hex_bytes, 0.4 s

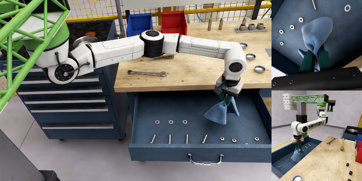R 321 734 651, 0 100 -1, -78 0 63, 17. Camera 1629, -8 69 72, 99 11 0

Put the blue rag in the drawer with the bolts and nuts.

7D87FE92E800800800E6F
